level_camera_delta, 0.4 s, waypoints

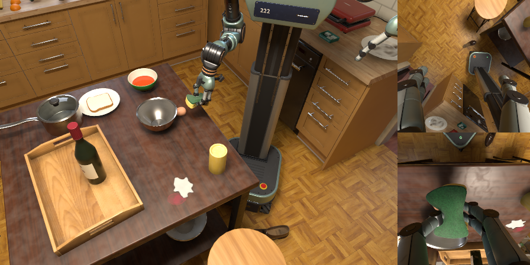R 9 847 920, -21 97 -12, 50 0 -86, 18, tips 0 -37 145, 12 -2 146, -12 -2 146. L 576 518 752, 0 100 0, -96 0 29, 126, tips 0 75 145, 12 -74 147, -12 -74 147. Camera 974, 0 75 66, 100 0 0

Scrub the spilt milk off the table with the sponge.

R478505437498485503485t500522495i500485492m500485492 L497500500500500500500
